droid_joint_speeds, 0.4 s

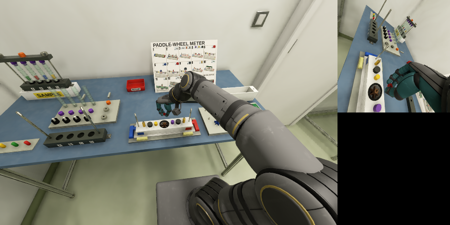R joints -29 -17 -18 117 22 50 -48, 391 125 123, 0 0 -100, 66 75 0, 6, tips 13 27 104, 20 44 105, 6 46 105. Torso joints 408. Base. Head -7 47. Camera 18 149 530, 68 -8 -73, -12 -99 0

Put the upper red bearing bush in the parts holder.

[0.17, 0.02, -0.34, -0.30, 0.01, 0.40, -0.24, 1.00, 0.000, 0.000, 0.000, 0.000, 0.000, 0.000, 0.000, 0.000, 0.000, 0.000, 0.000, 0.000, 0.000, 0.00, 0.00]
